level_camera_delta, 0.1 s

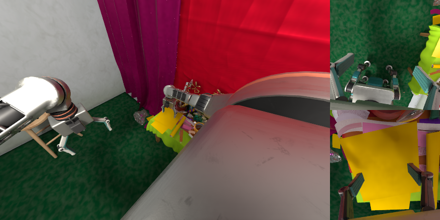R 37 768 666, 0 100 -1, 83 0 -56, 113. L -317 446 234, 0 100 0, 69 0 72, 144. Head -46 47. Camera 812, 0 73 68, 100 0 0

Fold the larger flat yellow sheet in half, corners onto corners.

R500518500501500500506 L500500500
